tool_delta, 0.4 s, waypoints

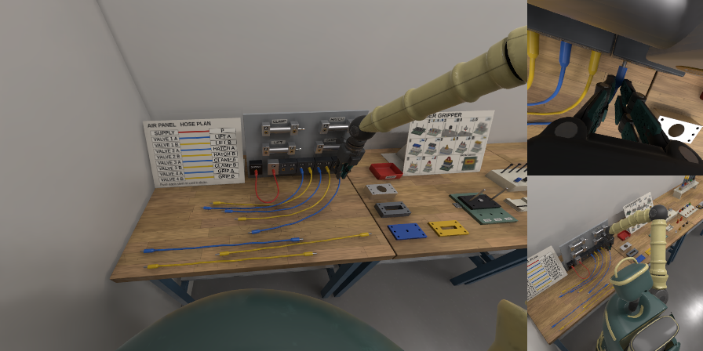R 340 524 581, -1 99 11, 100 0 8, 12. Head 6 43. Camera 610, 0 68 73, 100 0 0

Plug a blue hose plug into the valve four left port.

R506500501500501500488 E499500
